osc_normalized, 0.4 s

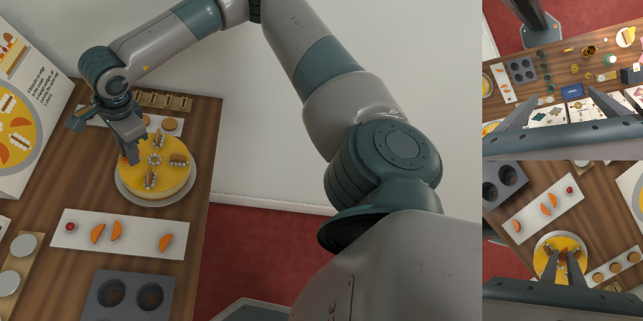R 501 -393 143, 0 0 -100, 80 -60 0, 20. L 476 214 432, 0 0 -100, 0 100 0, 128. Base. Camera 245 -4 801, -1 -56 -83, -98 -17 13

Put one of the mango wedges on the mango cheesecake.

[0.008, 0.010, -0.243, 0.001, 0.001, 0.015, 0.71, 0.000, 0.000, 0.000, 0.000, 0.000, 0.000, -1.00, 0.000, 0.000, 0.000]
